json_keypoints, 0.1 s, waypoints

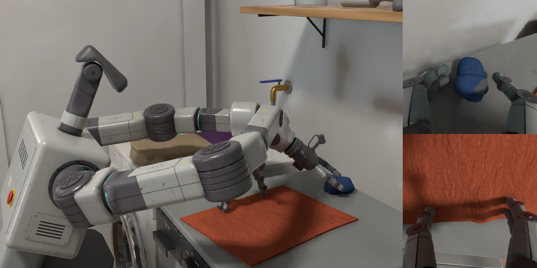R 598 -170 24, 0 0 -100, -98 -22 0, 126, tips 0 -75 146, 12 74 147, -12 74 147. L 893 -196 33, 67 -40 -62, -47 -88 6, 80, tips 0 51 146, 12 -47 147, -12 -47 147. Camera -7 -1327 578, 37 89 -27, 92 -39 -2
{"right": {"points": [598.8, -169.8, 143.9, 669.7, -153.6, 23.7, 527.1, -185.5, 24.1], "thumb": [0.0, -74.9, 145.6], "index": [11.5, 73.6, 146.7], "middle": [-11.5, 73.6, 146.7]}, "left": {"points": [812.0, -147.2, 107.1, 869.0, -239.6, 35.6, 916.5, -151.5, 29.8], "thumb": [0.0, 50.7, 145.6], "index": [11.5, -46.7, 146.6], "middle": [-11.5, -46.7, 146.6]}}

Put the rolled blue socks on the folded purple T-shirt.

{"right": {"points": [599.3, -168.8, 143.9, 669.6, -152.6, 23.3, 527.4, -186.1, 24.5]}, "left": {"points": [812.4, -145.8, 106.2, 873.1, -233.0, 35.0, 914.2, -155.0, 29.3], "thumb": [0.0, 45.5, 145.6], "index": [11.5, -38.9, 146.6], "middle": [-11.5, -38.9, 146.6]}}
